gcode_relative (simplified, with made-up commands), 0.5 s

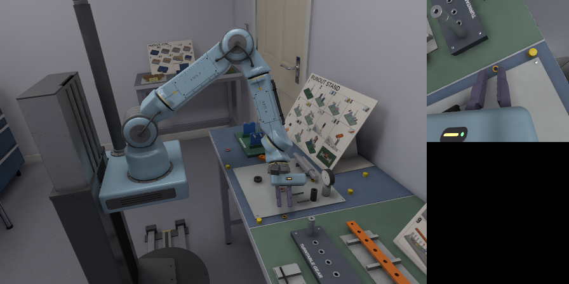R 449 -272 39, -19 -68 -71, -96 27 0, 19. Base. Camera 165 -891 611, 13 88 -46, 98 -19 -8

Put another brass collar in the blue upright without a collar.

G91 G1 X-0.8 Y-5.9 Z-14.9
